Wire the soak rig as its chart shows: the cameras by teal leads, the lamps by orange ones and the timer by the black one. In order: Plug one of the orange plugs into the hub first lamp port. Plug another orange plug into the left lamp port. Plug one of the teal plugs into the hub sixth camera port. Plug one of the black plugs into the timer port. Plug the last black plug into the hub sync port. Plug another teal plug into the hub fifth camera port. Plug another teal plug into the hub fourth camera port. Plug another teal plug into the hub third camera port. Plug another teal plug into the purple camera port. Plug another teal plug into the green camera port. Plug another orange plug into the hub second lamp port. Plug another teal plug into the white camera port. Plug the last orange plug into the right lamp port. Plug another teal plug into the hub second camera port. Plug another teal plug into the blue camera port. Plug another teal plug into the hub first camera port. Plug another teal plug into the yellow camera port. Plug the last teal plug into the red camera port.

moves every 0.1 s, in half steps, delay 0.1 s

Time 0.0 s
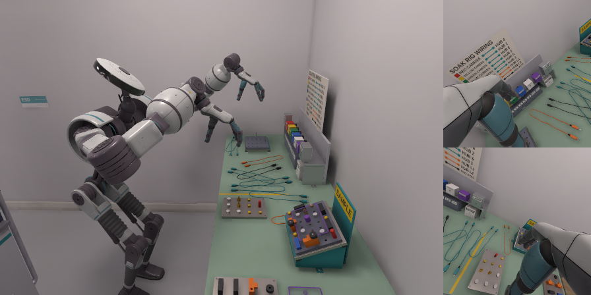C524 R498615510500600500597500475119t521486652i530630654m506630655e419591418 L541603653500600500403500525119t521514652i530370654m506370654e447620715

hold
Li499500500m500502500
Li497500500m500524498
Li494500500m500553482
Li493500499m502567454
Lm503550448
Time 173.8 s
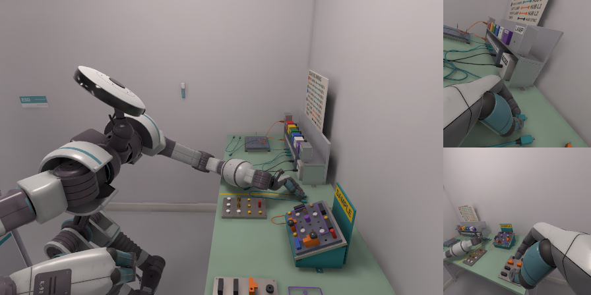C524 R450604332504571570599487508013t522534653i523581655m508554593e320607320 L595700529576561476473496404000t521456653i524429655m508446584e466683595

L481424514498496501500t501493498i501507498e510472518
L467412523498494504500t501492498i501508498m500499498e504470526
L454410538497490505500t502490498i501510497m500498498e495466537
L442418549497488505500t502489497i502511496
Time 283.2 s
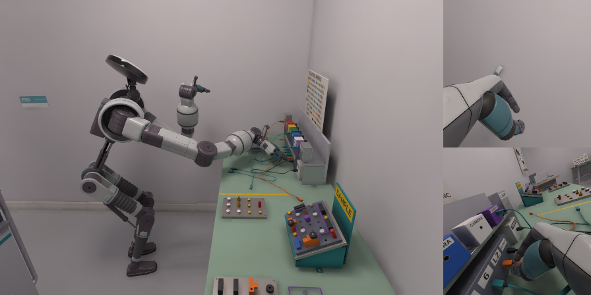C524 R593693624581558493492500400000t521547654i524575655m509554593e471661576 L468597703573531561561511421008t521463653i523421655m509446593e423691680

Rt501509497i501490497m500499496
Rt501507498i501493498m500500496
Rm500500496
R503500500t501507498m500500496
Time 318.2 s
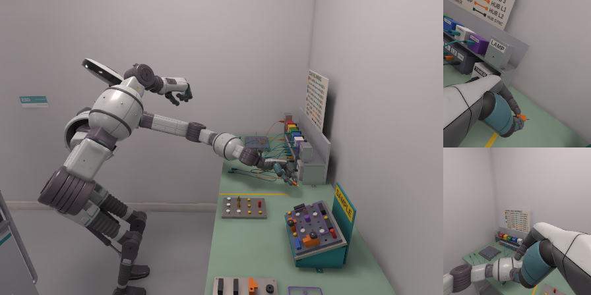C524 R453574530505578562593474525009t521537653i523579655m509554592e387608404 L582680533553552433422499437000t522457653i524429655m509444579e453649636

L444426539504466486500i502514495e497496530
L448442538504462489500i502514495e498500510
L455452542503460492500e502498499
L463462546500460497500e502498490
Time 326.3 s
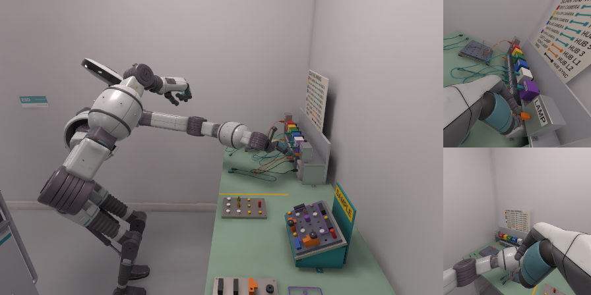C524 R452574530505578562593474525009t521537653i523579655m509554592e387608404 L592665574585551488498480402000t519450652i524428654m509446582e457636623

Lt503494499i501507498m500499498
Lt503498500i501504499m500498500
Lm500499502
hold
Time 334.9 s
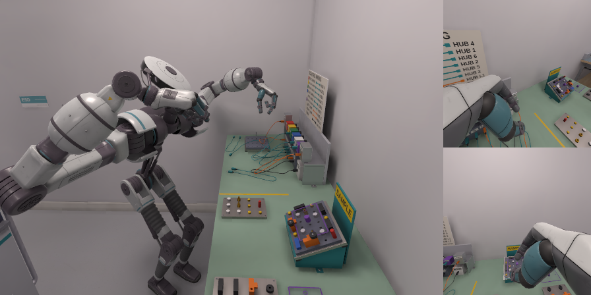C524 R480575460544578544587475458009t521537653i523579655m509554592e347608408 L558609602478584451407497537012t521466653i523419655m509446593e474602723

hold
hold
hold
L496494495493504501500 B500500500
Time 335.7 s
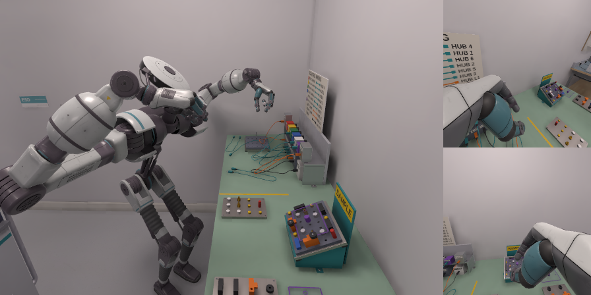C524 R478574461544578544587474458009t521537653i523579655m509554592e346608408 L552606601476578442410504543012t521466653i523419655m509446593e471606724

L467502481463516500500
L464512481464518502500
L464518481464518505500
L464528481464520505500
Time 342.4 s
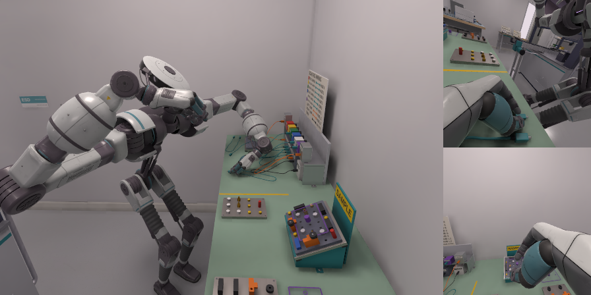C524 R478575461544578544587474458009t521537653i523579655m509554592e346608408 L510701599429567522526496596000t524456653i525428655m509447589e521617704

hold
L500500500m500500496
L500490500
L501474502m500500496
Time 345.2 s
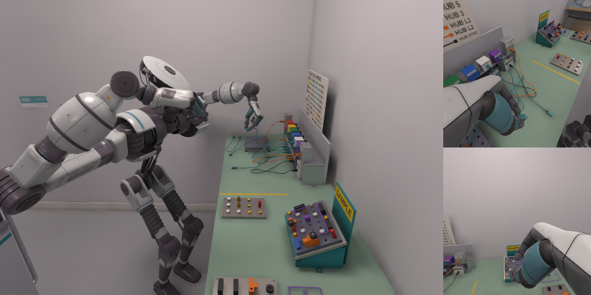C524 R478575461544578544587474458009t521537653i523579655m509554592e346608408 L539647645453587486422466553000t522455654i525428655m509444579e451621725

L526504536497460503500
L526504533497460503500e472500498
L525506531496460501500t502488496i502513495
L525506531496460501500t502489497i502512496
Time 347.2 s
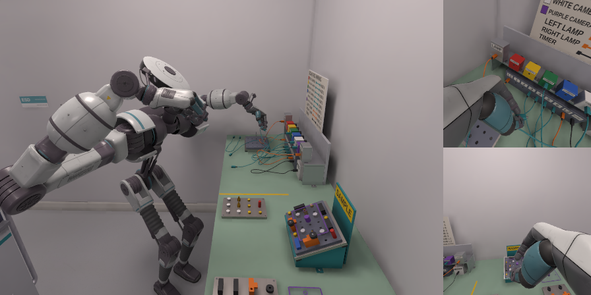C524 R478574461544578544587474458009t521537653i523579655m509554592e346608408 L566659672521575437431466437000t523455653i524427655m509444579e425623721

L527526516495460491500
L529532515495460491500
L530534516498460491500e520538498
L533536513498458491500
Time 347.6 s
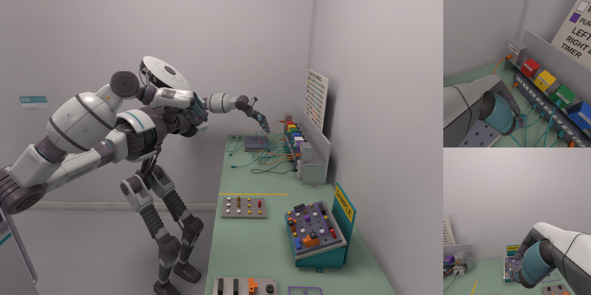C524 R478575461544578544587474458009t521537653i523579655m509554592e346608408 L573664676542571443449466421000t523455653i524427655m509444579e426627721

L535538512498458491500
L538546509499460493500
L542554508499460493500e561552497
L546560507499460493500e570556495
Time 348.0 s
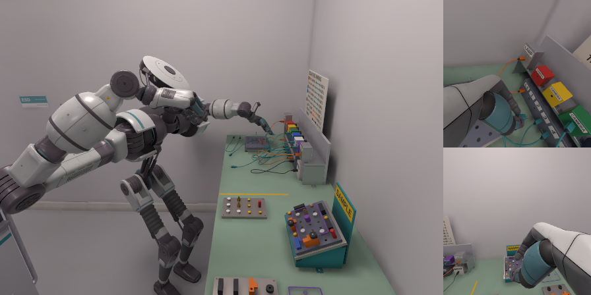C524 R478575461544578544587474458009t521537653i523579655m509554592e346607408 L580672680560566456471467410000t523455653i524427655m509444579e432636721

L546560504500466494500e568546496
L541554501500474497500e565532496
L530544500502482499500
L520530498500488500500
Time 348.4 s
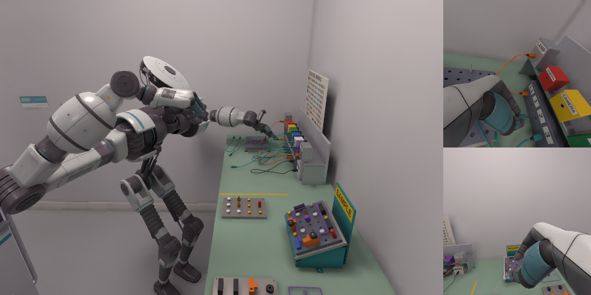C524 R479574461544578544587474458009t521537653i523579655m509554592e346608408 L590684682572563471491467406000t523455653i524427655m509444579e445645720

L510514499t501490497i502511496
Lt500494498i501508497
hold
hold
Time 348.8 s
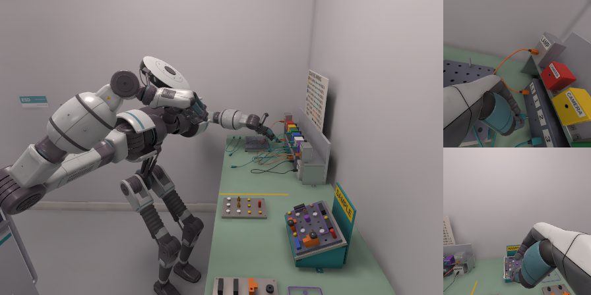C524 R478574461544578544587474458009t521537653i523579655m509554592e346608408 L593687682573563475496467406000t523456654i524427655m509444579e449647720

Lm500500501
hold
hold
hold
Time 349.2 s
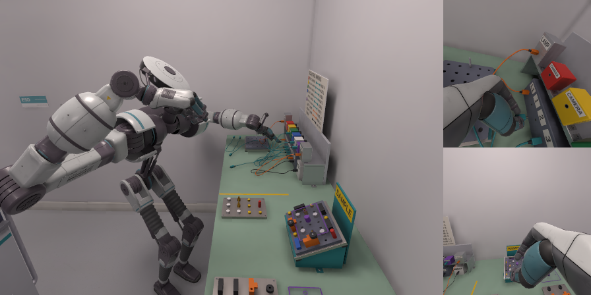C524 R478575461544578544587474458009t521537653i523579655m509554592e346608408 L593687682573563475496467406000t523456653i524428655m509444579e450647720

hold
hold
hold
L507506496
L517510493502498499500
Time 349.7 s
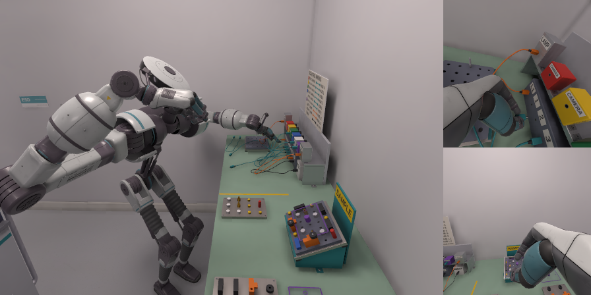C524 R478575461544578544587474458009t521537653i523579655m509554592e346608408 L593687682573563475496467406000t523456653i524428655m509444580e450647720

L526512490500496497500
L527512492
L523510493
L516506494
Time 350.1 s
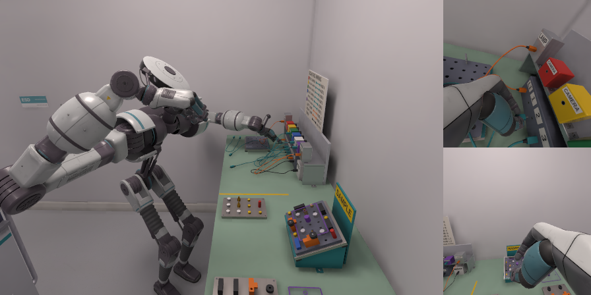C524 R478575461544578544587474458009t521537653i523579655m509554592e346608408 L597690680574562476497467406000t523456653i524428655m509444580e455648720

L510502496
hold
hold
hold
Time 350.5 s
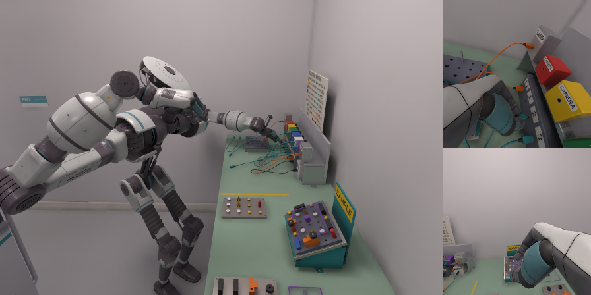C524 R478575461544578544587474458009t521537653i523579655m509554592e346608408 L599690680574562476497467406000t523456653i524428655m509444580e458647720

L501502502500498500500
L503504500
L506506500
L507506502e503508497
L507506502
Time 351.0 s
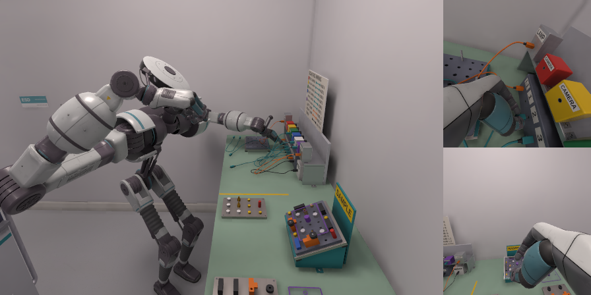C524 R478575461544578544587474458009t521537653i523579655m509554592e346608408 L600691680575562477498467406000t523456653i524428655m509444580e459647720

L506504500
L504502499
L504500499
hold
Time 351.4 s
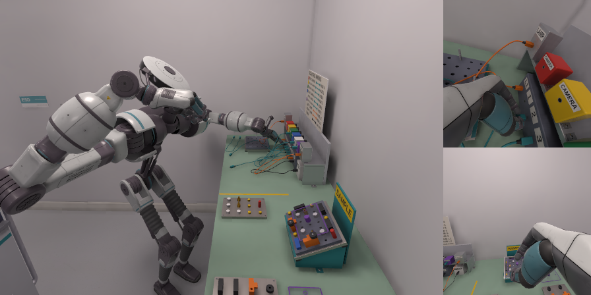C524 R478575461544578544587474458009t521537653i523579655m509554592e346608408 L601692680575562477498467406000t523456653i524428655m509444580e459648719

Lt501492498
L503502500t501490497i501510497
Lt502489497i502511497m500500499
Lt502487496i502512496
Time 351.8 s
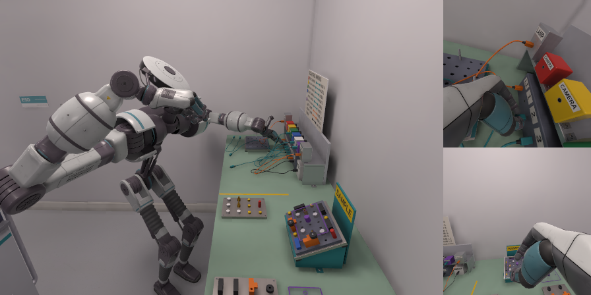C524 R478574461544578544587474458009t521537653i523579655m509554592e346608408 L601692680575562477498467406000t523456653i524428655m509444580e460648719

Lt502485496i503516495
L504500499t503478492i504522491
L507500496t503477492i504523491
L510500496
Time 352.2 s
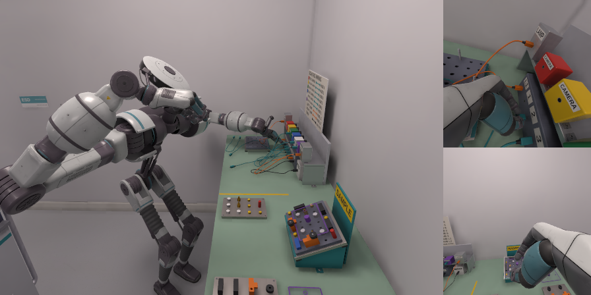C524 R478574461544578544587474458009t521537653i523579655m509554592e346608408 L601692680575562477498467406000t523455653i525428655m509444579e460648719

L512502495
L510502494
L509502492
L510504494
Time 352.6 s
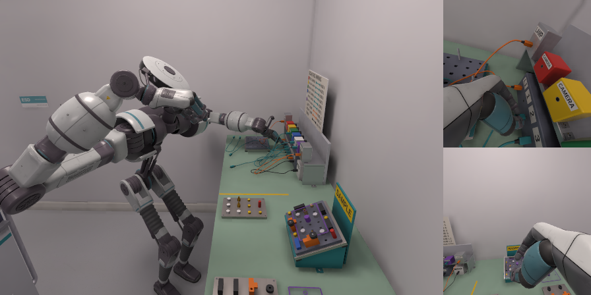C524 R478574461544578544587474458009t521537653i523579655m509554592e346608408 L602692680575563477498467406000t523455653i524428655m509444579e461648719

L510506496
L511504498
L511502501
L513500499
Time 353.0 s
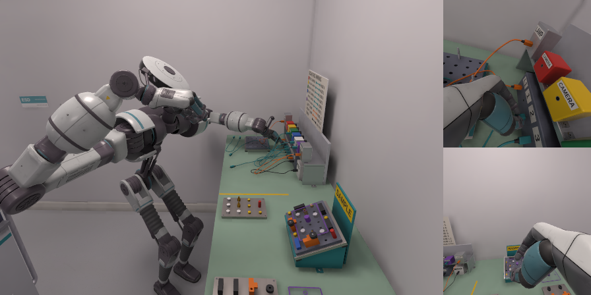C524 R478574461544578544587474458009t521537653i523579655m509554592e346608408 L602692679575562477498467406000t522455653i524428655m509444579e462648719

L513500497
L513502494
L513504491
hold
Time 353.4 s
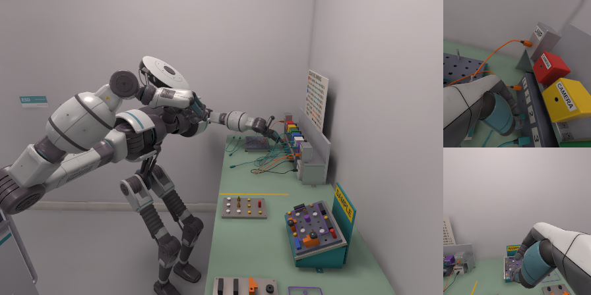C524 R478574461544578544587474458009t521537653i523579655m509554592e346608408 L603692679575563477498467406000t522455653i524428655m509444579e462648719

L513504494
hold
hold
hold
L506502498t502488497i502513496
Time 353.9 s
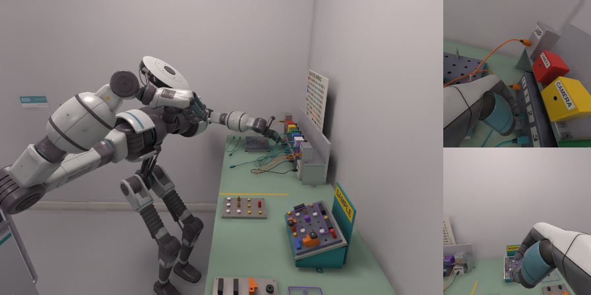C524 R478574461544578544587474458009t521537653i523579655m509554592e346608408 L603692679575562477499467406000t522455653i524428655m509444579e463648719

L503502500t500499500i500501500
Lt500501500i500499500
hold
L502502499t500500499i500500499
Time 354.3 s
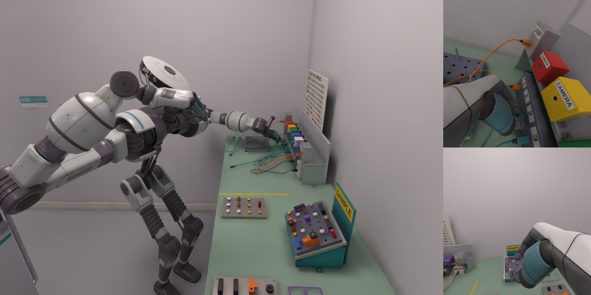C524 R478574461544578544587474458009t521537653i523579655m509554592e346608408 L603692679575562477498467406001t522457654i524426655m509444579e462648719

Lt500501500i500500499
Lt500504500i499496500
Lt500507500i499494500m500502504
Lm500503506
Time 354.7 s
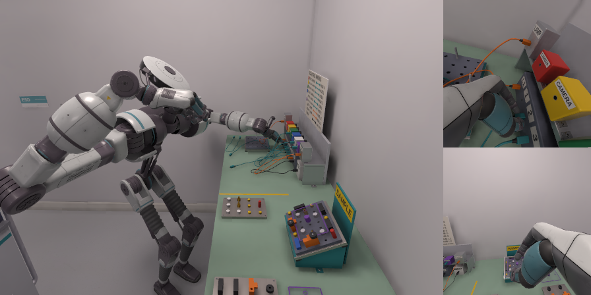C524 R478575461544578544587474458009t521537653i523579655m509554592e346608408 L603692679575562477498467406004t522459653i524424655m509444579e462648719

Lt500503500i500498500m500501510
hold
L494496502t500502500i500499500m499500504
L484488506m499500503
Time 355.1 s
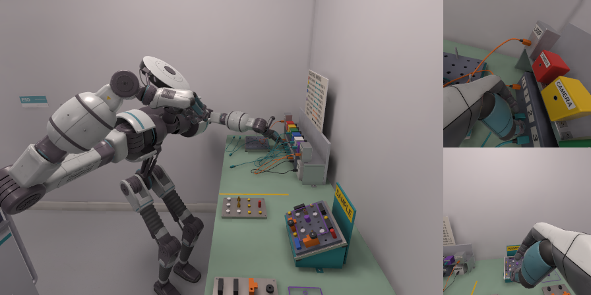C524 R478575461544578544587474458009t521537653i523579655m509554592e346608408 L603692679575562477498467406010t522463653i523420655m509446589e462648719

L468478509m500500503
L455468513e448506501
L450460512500508500500m500499502e432502501
L453458510498520501500e422486505
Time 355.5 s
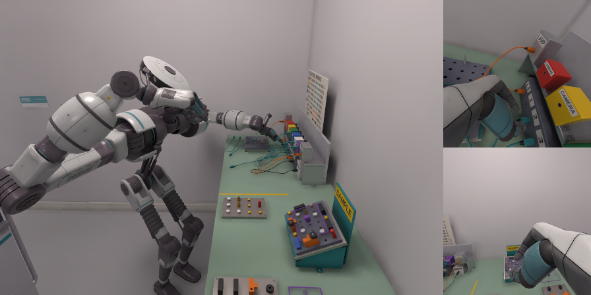C524 R478574461544578544587474458009t521537653i523579655m509554592e346608408 L596687681574562476498467406012t522465653i523419655m509446592e456648720

L457456506497532503500
L459454504497538503500m500500501
L459452504494542502500
L460454503494542502500e432448501
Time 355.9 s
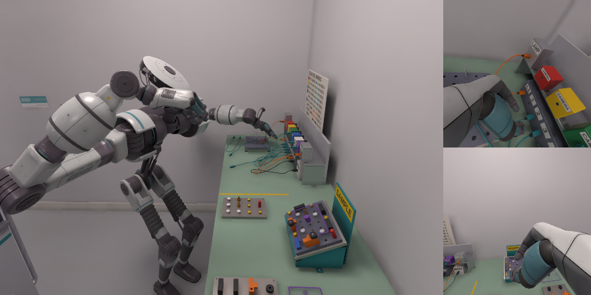C524 R478575461544578544587474458009t521537653i523579655m509554592e346608408 L587678681566563460478465409012t522465653i523419655m509446593e441643720

L466454503495542504500e446446502
L469456504495542504500e459442502
L473458503494542505500e466446503
Re502502499 L474460501494542505500e477456501
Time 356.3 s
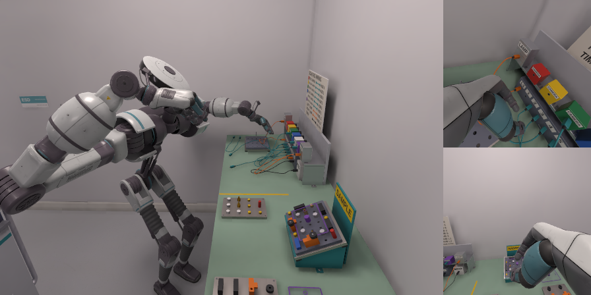C524 R478574461544578544587474458009t521537653i523579655m509554592e346608408 L579669681550564441454462420012t522465653i523419655m509446593e429631721

L477464499497542505500e490472501
L479466497497542505500e498482501
L479472494497542505500e507494502
Re500498500 L481476493497542505500e515504502
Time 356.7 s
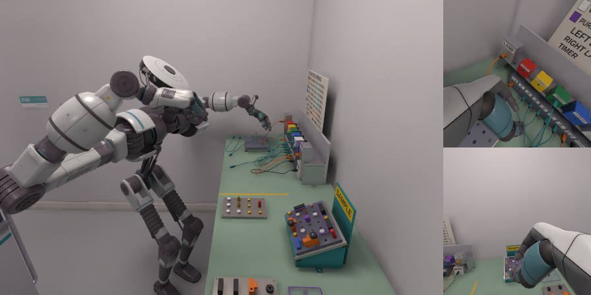C524 R478575461544578544587474458009t521537653i523579655m509554592e346607408 L574662680528564428435458437012t522465653i523419655m509446593e426624721

Re502498499 L484478490498542504500e524510503
L484482488498542504500e529512506
L484484482500542503500e531514505
L481488479500542503500e534510505
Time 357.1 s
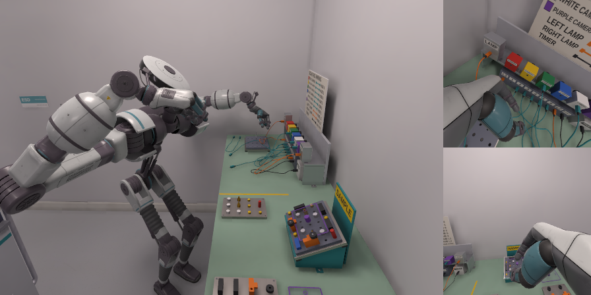C524 R478575461544578544587474458009t521537653i523579655m509554592e346607408 L569658677505564423421455458012t522465653i523419655m509446593e430625722

L482492476501542502500e538510504
L479496473503542500500e532512503
L478502469502542499500
L475506466500542497500
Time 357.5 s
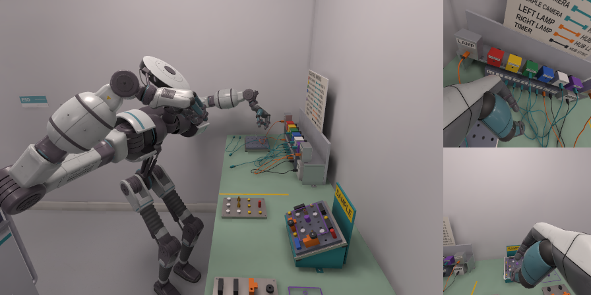C524 R478574461544578544587474458009t521537653i523579655m509554592e346608408 L565656673485565425413456479012t522465653i523419655m509446593e436628723

L474508462500542494500
L471512459502540493500
L469514456501540492500e521526497
L467518454498540491500
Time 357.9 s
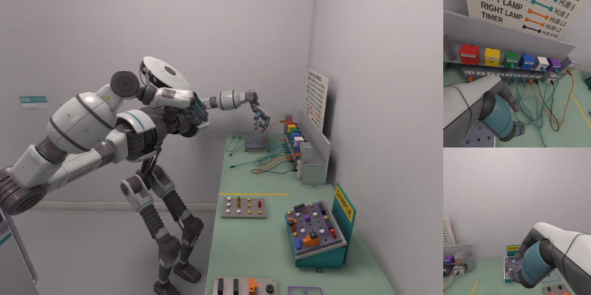C524 R478574461544578544587474458009t521537653i523579655m509554592e347608408 L557658664465567434409460507012t522465653i523419655m509446593e440630723

L466520453496540490500
L465524451496540490500
L464526450495540488500e514526495
L464530447494538490500e516530494
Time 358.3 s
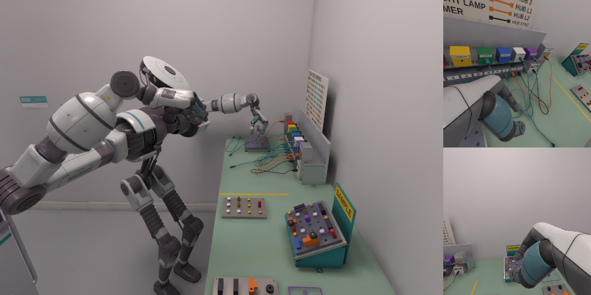C524 R478575461544578544587474458009t521537653i523579655m509554592e346608408 L550663655453569445412467533012t522465653i523419655m509446593e443635722

L462532448494538490500e516528494
L462534448492538491500e514526495
L461536447491538489500e516526494
L461538444491538489500e519524494
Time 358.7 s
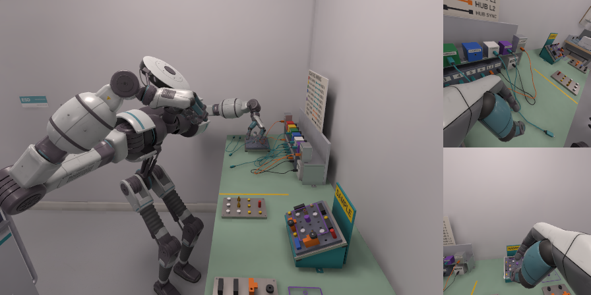C524 R478575461544578544587474458009t521537653i523579655m509554592e346608408 L542669644445570455422475558012t522465653i523419655m509446593e446641721

L460542445489538491500e519524494
L460546445488538492500e523526493
L460550445488538492500e524522494
L460552445488538492500e529522493
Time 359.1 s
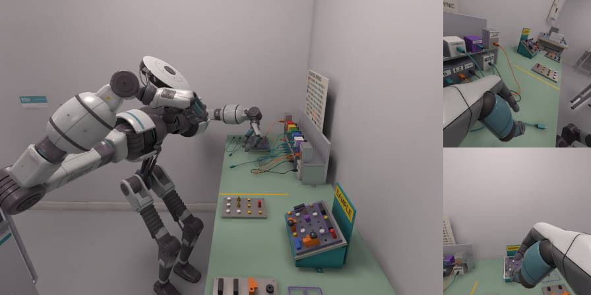C524 R478575461544578544587474458009t521537653i523579655m509554592e346608408 L533678633439571466439485578012t522465653i523419655m509446593e450646720

L463552452489536494500
L470546460490530495500e531502499
L478538472492522497500e528484505
L484528482495514497500e525476504
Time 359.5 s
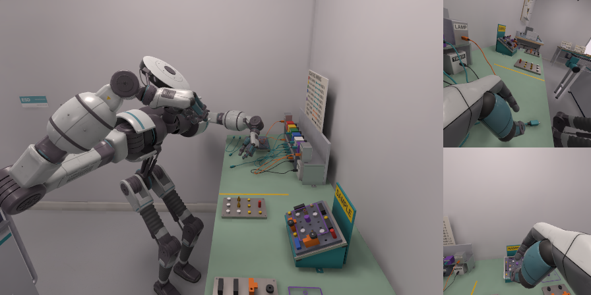C524 R478575461544578544587474458009t521537653i523579655m509554592e346608408 L526688624435572476459494591012t522465653i523419655m509446593e456648719

L491516489497508500500e515480505
L496506495e507492502
Le501496502
L500500500
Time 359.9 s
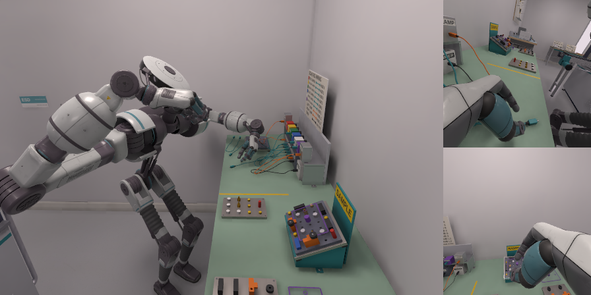C524 R478575461544578544587474458009t521537653i523579655m509554592e346608408 L525692622434572478464496593012t522465653i523419655m509446593e460645720

hold
L496500498
L478508493499498498500
L457514485500496497500
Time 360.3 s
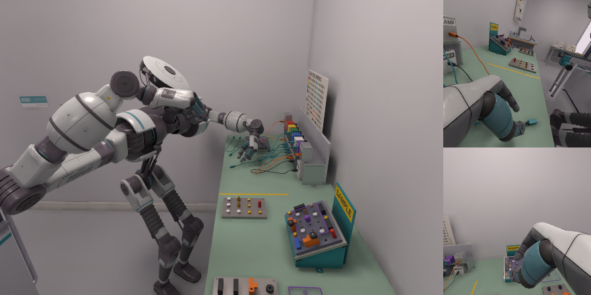C524 R478575461544578544587474458009t521537653i523579655m509554592e346608408 L524692622434572478464496593012t522465653i523419655m509446593e460644721

L444520482
L447522482500496500500e459488504
L465526488500496500500e476480506
L485528495e494478505
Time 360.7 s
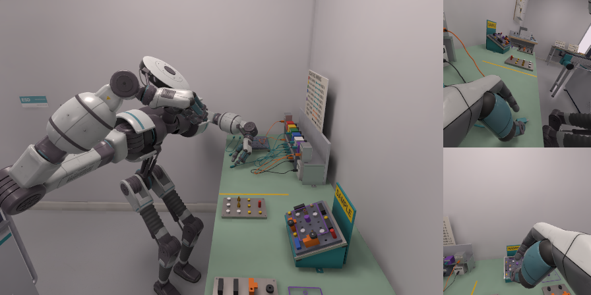C524 R478574461544578544587474458009t521537653i523579655m509554592e346608408 L514696618435572476461496592012t522465653i523419655m509446593e452643721

L496528498e505486503
L500526500
L500516500
hold
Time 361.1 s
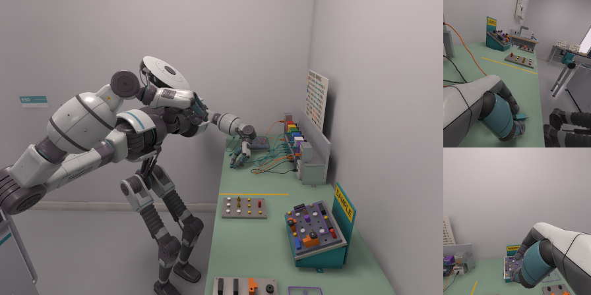C524 R478575461544578544587474458009t521537653i523579655m509554592e346608408 L513701618436572476461496592012t522465653i524419655m509446593e452641722

Lt499500500i499499500
hold
Lt498500500
Lt499497500i500502500
Lt499495500i500503500
Li500504500
Lt499495500i500504500
